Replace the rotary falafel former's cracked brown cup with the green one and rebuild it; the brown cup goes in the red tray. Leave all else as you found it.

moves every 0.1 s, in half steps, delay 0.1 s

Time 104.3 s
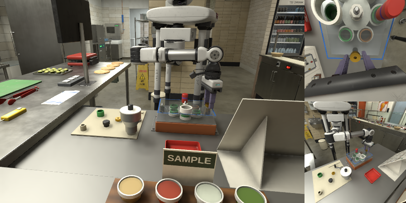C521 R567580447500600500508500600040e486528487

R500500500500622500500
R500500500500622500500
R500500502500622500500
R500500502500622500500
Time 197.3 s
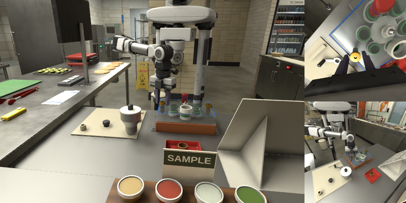C521 R514580453500600500594500466040e457519523

R500502500500378500500
R500502500500378500500
R500500500500378500500
R500500500500378500500
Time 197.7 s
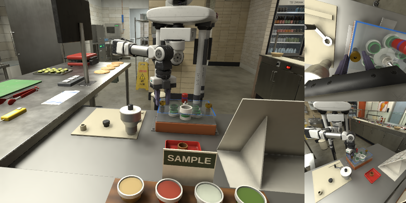C521 R514580453500600500585500553040e457524523

R500500500500378500500
R500500500500378500500
R500500502500378500500e498524498
R500500502500378500500
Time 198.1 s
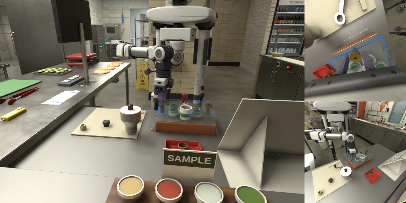C521 R514580453500600500512500599040e456528522

R500500500500378500500
R500500500500378500500
R500500500500378500500
R500500500500378500500
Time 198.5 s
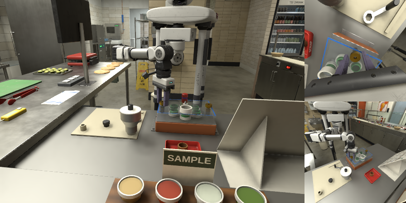C521 R514580453500600500430500571040e456531522

R500500500502378500500
R500500500500378500500
R500500500500388500479
R500500500500428500500
